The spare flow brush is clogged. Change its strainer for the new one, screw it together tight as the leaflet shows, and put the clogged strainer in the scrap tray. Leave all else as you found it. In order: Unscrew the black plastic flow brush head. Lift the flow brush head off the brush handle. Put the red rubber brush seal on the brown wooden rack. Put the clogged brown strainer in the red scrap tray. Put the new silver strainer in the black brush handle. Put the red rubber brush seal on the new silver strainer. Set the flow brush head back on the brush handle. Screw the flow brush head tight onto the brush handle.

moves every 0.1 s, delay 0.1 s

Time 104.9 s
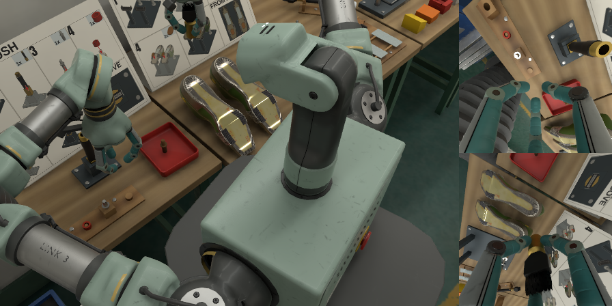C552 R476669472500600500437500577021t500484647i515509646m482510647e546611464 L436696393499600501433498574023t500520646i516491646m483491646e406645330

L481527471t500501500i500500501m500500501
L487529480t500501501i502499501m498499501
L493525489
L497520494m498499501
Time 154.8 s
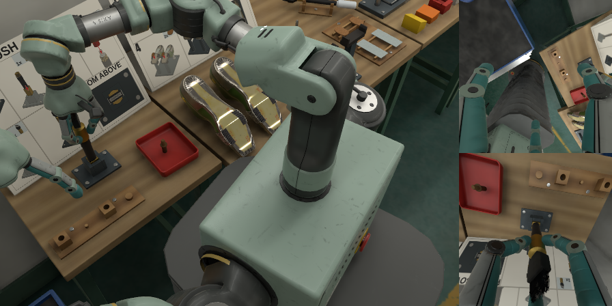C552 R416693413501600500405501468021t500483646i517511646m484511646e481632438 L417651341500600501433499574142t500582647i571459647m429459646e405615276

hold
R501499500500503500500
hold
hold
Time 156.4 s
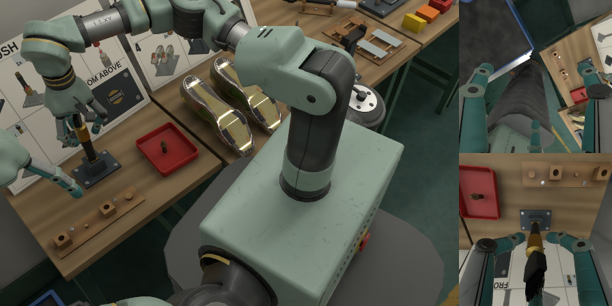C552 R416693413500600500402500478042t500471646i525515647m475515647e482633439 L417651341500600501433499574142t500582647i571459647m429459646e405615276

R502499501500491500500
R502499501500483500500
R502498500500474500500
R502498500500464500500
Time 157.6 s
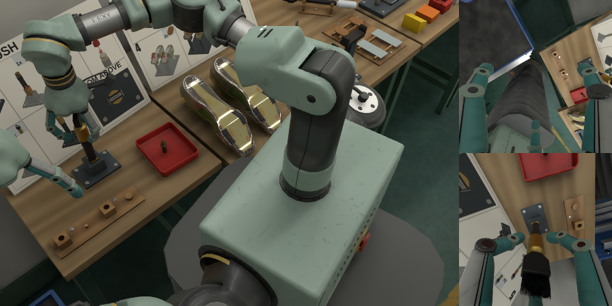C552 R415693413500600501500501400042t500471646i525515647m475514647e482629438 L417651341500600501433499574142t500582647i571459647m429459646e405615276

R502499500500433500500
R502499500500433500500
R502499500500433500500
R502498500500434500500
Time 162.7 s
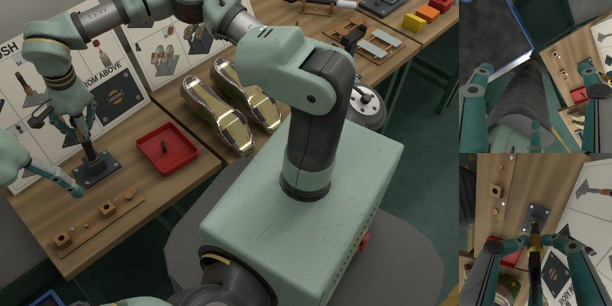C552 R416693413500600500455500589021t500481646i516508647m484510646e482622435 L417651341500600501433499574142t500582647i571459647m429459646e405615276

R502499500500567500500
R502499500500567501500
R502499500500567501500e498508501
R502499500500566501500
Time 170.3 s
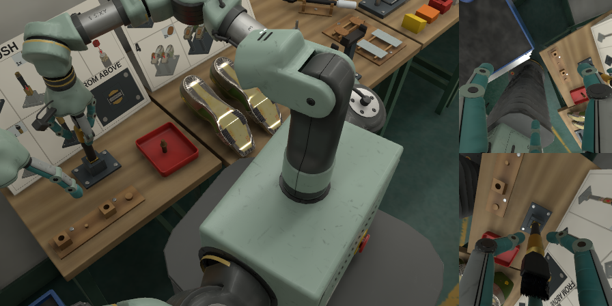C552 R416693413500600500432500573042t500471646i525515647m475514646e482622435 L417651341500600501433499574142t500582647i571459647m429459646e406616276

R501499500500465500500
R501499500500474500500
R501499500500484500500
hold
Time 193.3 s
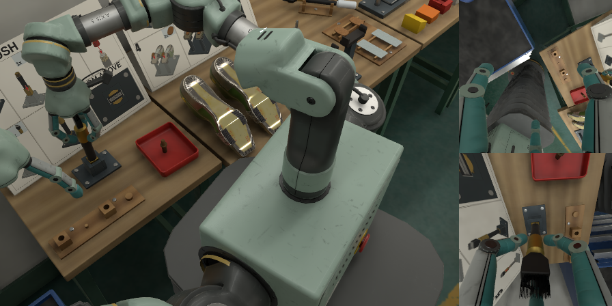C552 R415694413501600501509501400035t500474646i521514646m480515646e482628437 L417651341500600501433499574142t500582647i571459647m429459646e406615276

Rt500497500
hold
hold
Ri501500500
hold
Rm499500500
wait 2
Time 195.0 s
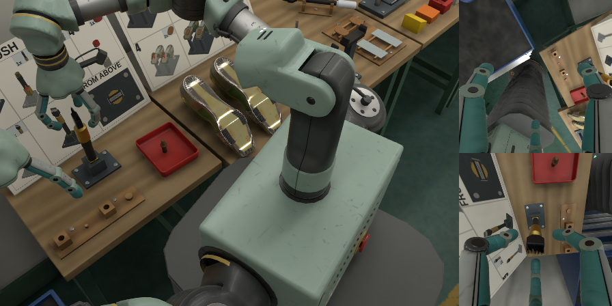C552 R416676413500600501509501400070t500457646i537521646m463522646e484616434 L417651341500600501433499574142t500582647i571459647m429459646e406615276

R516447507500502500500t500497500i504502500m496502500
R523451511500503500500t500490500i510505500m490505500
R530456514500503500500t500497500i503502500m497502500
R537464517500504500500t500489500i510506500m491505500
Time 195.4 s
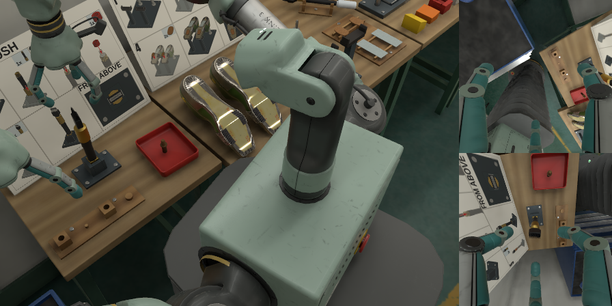C552 R420660415500600501507501400087t500448646i545526647m455526646e490606434 L417651341500600501433499574142t500582647i571459647m429459646e406615276

R543471520500504500500t500497500i503502500m497502500
R546479522500504500500t500490500i509505500m491505500
R549484523500504500500t500497500i502501500m497502500
R550489524500504500500t500490500i509505500m491505500
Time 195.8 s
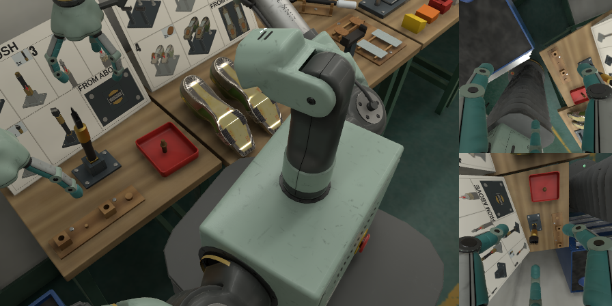C552 R432651421500600501503501400100t500442646i550529647m450529646e500602439 L417651341500600501433499574142t500582647i571459647m429459646e406615276

R551493524500505500500t500497500i502501500m498501500
R551495524499505499500t500491500i508505500m492505500
R550496524499505499500t500484500i513507500m487507500
R548497523500504499500t500486501i515509500m485508500
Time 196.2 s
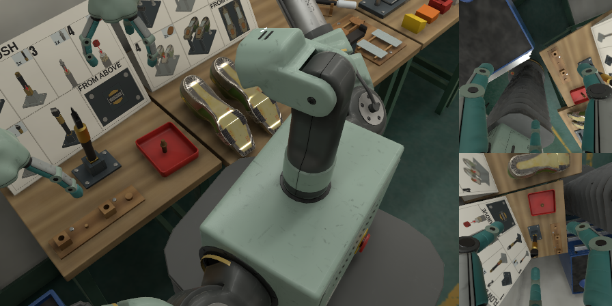C552 R447649429500600501498501400115t500434647i556532647m443533647e515600449 L417651341500600501433499574142t500582647i571459647m429459646e406615276

R545497521500503500500m490506500
R540498519500503500500t500496500
R535499516500503500500
R528500512
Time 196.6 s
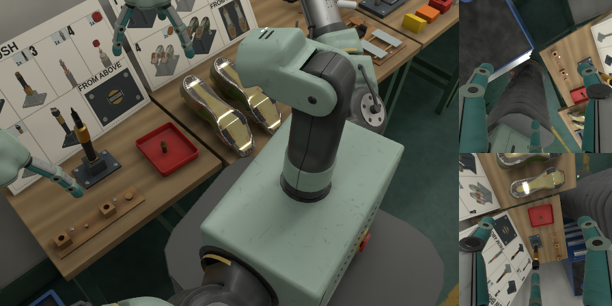C552 R462648436500600500494500400142t500420647i572541647m429541647e530601455 L417651341500600501433499574142t500582647i571459647m429459646e406616276

R520500509500502499500
R512499505
hold
hold
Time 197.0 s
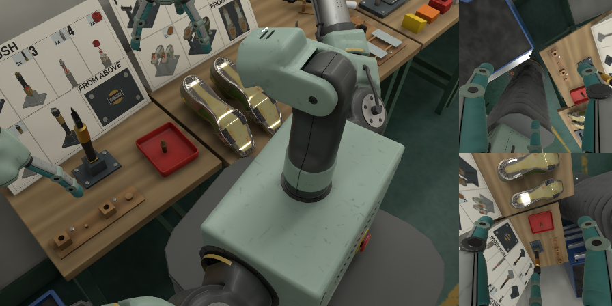C552 R469648440500600500491500400142t500417647i571541647m429541647e537602457 L417651341500600500433499574142t500582647i571459647m429459646e406615276

hold
hold
hold
hold
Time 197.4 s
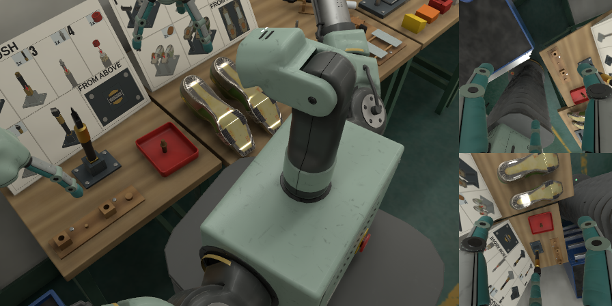C552 R470648440501600500491500400142t500417647i571541647m429541647e537602457 L417651341500600500433500574142t500582647i571459647m429459646e406615276

R501499498
hold
hold
hold
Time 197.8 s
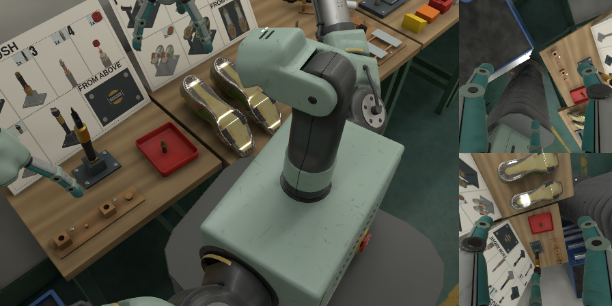C552 R470648440501600500491500400142t500417647i571541647m429541647e537602457 L417651341500600500433499574142t500582647i571459647m429459646e406615276

done
